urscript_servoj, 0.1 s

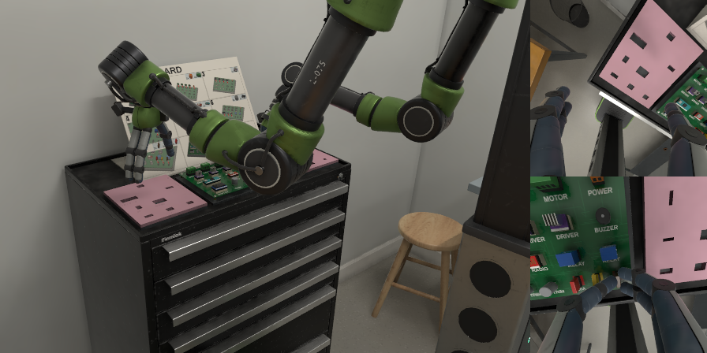R joints -7 9 91 36 -88 110, 530 -100 44, -1 -3 -100, -16 -99 3, 1, tips 0 -10 145, 12 8 146, -12 8 146. L joints 14 17 98 41 -103 113, 567 267 148, 0 0 -100, 38 -92 0, 126, tips 0 75 146, 12 -74 147, -12 -74 147. Torso joints 827. Base. Camera -286 844 593, 61 -67 -43, -73 -68 3
servoj([-0.1309, 0.1647, 1.5877, 0.6320, -1.5359, 1.9137]) # right
rq_move(253) # right
set_thumb([0.000, -0.010, 0.145]) # right
set_index([0.012, 0.008, 0.146]) # right
set_middle([-0.012, 0.008, 0.146]) # right
servoj([0.2382, 0.2945, 1.7116, 0.7147, -1.8036, 1.9699]) # left
rq_move(0) # left
set_thumb([0.000, 0.075, 0.146]) # left
set_index([0.012, -0.074, 0.147]) # left
set_middle([-0.012, -0.074, 0.147]) # left
set_torso([0.827])
set_base([0.000, 0.000, 0.0000])

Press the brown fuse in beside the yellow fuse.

servoj([-0.1312, 0.1654, 1.6087, 0.6313, -1.5556, 1.9283]) # right
rq_move(247) # right
set_thumb([0.000, -0.012, 0.145]) # right
set_index([0.012, 0.010, 0.146]) # right
set_middle([-0.012, 0.010, 0.146]) # right
servoj([0.2384, 0.2945, 1.7134, 0.7151, -1.8049, 1.9708]) # left
set_thumb([0.000, 0.075, 0.145]) # left
